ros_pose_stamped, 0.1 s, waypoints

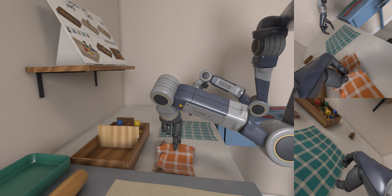R 438 -303 854, 0 0 -100, 99 14 0, 45, tips 15 17 124, 23 77 125, 6 77 125, -10 40 66, -22 40 59. L 470 98 849, 0 -2 -100, 7 100 -2, 0, tips 15 -34 125, 23 -48 125, 8 -48 126, -10 -41 57, -22 -41 52. Base. Camera 444 668 1114, 21 -96 -17, -98 -21 -3
right_pose: {position: {x: 0.4378, y: -0.3032, z: 0.8537}, orientation: {x: 0.656, y: 0.755, z: 0.001, w: 0.002}}
right_gripper: {position: 0.0451}
right_thumb: {thumb_x: 0.0153, thumb_y: 0.0168, thumb_z: 0.1244}
right_index: {index_x: 0.0233, index_y: 0.0766, index_z: 0.1250}
right_middle: {middle_x: 0.0063, middle_y: 0.0770, middle_z: 0.1251}
right_ring: {ring_x: -0.0097, ring_y: 0.0400, ring_z: 0.0656}
right_little: {little_x: -0.0216, little_y: 0.0395, little_z: 0.0594}
left_pose: {position: {x: 0.4703, y: 0.0982, z: 0.8493}, orientation: {x: -0.036, y: -0.999, z: 0.010, w: 0.001}}
left_gripper: {position: 0.0000}
left_thumb: {thumb_x: 0.0145, thumb_y: -0.0339, thumb_z: 0.1251}
left_index: {index_x: 0.0229, index_y: -0.0475, index_z: 0.1248}
left_middle: {middle_x: 0.0080, middle_y: -0.0483, middle_z: 0.1263}
left_ring: {ring_x: -0.0096, ring_y: -0.0413, ring_z: 0.0569}
left_little: {little_x: -0.0216, little_y: -0.0408, little_z: 0.0516}
base: {forward: 0.0000, left: 0.0000, turn_left: 0.000}

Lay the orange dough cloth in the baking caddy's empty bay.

right_gripper: {position: 0.0446}
right_thumb: {thumb_x: 0.0153, thumb_y: 0.0158, thumb_z: 0.1242}
right_index: {index_x: 0.0238, index_y: 0.0768, index_z: 0.1251}
right_middle: {middle_x: 0.0063, middle_y: 0.0770, middle_z: 0.1250}
right_ring: {ring_x: -0.0097, ring_y: 0.0403, ring_z: 0.0652}
right_little: {little_x: -0.0214, little_y: 0.0396, little_z: 0.0593}
left_pose: {position: {x: 0.4702, y: 0.0981, z: 0.8665}, orientation: {x: -0.036, y: -0.999, z: 0.010, w: 0.002}}
left_gripper: {position: 0.0001}
left_thumb: {thumb_x: 0.0164, thumb_y: -0.0554, thumb_z: 0.1179}
left_index: {index_x: 0.0204, index_y: -0.0389, index_z: 0.1216}
left_middle: {middle_x: 0.0053, middle_y: -0.0381, middle_z: 0.1208}
left_ring: {ring_x: -0.0103, ring_y: -0.0429, ring_z: 0.0554}
left_little: {little_x: -0.0212, little_y: -0.0408, little_z: 0.0516}
base: {forward: 0.0008, left: 0.0000, turn_left: 0.000}
